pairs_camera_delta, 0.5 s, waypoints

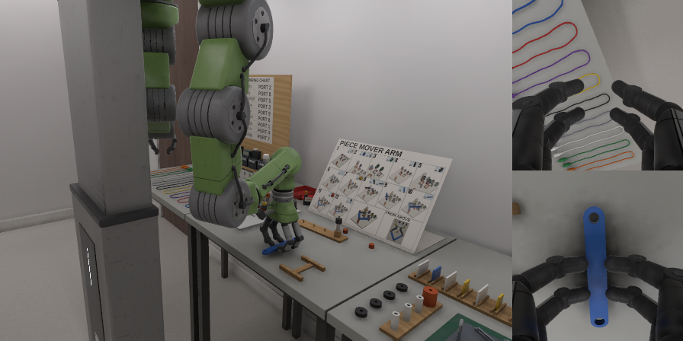R 71 224 1014, -2 97 25, -65 -21 74, 14, tips 19 -16 130, 18 15 130, -18 16 130, -18 -16 131. L -377 -82 1414, -2 97 25, -98 4 -21, 30, tips 18 23 147, 18 -23 147, -18 -23 146, -18 23 147. Base. Camera 480, 2 -97 -25

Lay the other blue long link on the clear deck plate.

R: position x=-30 y=-78 z=+48 rotation rx=+0.9 ry=-40.6 rz=-10.9 grip=-14 thumb thumb_x=+0 thumb_y=+5 thumb_z=-3 index index_x=+0 index_y=-9 index_z=-5 middle middle_x=+0 middle_y=-11 middle_z=-5 ring ring_x=+0 ring_y=+12 ring_z=-6 | L: position x=+0 y=+0 z=+0 grip=-1 thumb thumb_x=+0 thumb_y=+0 thumb_z=+0 index index_x=+0 index_y=+0 index_z=+0 middle middle_x=+0 middle_y=+0 middle_z=+0 ring ring_x=+0 ring_y=+0 ring_z=+0 | base forward=+0 left=+0 turn_left=+0.0
